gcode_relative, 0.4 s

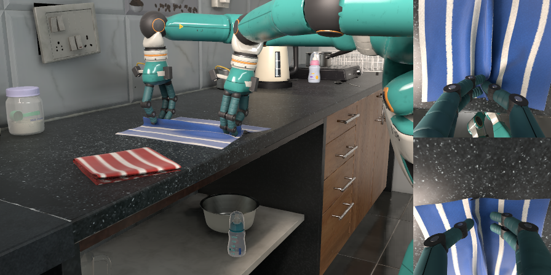R 550 -472 867, -2 -3 -100, -72 -69 4, 28, tips 0 -23 145, 12 22 146, -12 22 147. L 397 -305 857, 15 -9 -98, -72 -69 -5, 0, tips 0 7 145, 12 -2 147, -12 -5 145. Camera 682 699 1078, -21 -95 -22, -98 22 -1

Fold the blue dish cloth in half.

T1 G91 G1 X-2.1 Y-2.0 Z-4.5 A0.6 B-0.1 C-0.5 S31.5
T1 M100 (thumb) 0.0 -2.2 0.1
T1 M100 (index) 0.0 1.8 -0.2
T1 M100 (middle) 0.0 2.3 0.0
